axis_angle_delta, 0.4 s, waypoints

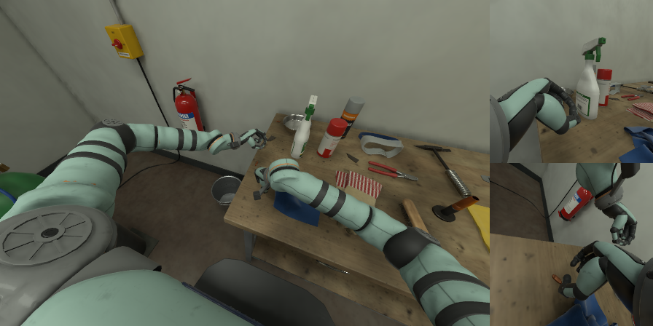R 423 110 196, 0 0 -100, 74 68 0, 10, tips 14 23 90, 15 56 92, 5 36 63. L 574 142 263, 13 -83 -54, -94 8 -35, 0, tips 14 -33 90, 16 -42 91, 5 -38 54. Base. Head 22 46. Camera 94 32 707, 61 26 -75, 37 -93 -2

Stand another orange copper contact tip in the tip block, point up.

right position: 0.0 0.0 0.0; gripper: 1.1; thumb: 0.0 -0.1 0.1; index: 0.0 0.0 0.0; middle: 0.0 0.0 0.0
left position: -0.1 -0.4 -2.6; rotation: 0.60 -0.31 -0.74 25.6; gripper: 0.1; thumb: 0.0 -0.2 -0.1; index: 0.0 0.3 -0.1; middle: 0.0 0.0 0.0
base: 0.0 0.0 0.0
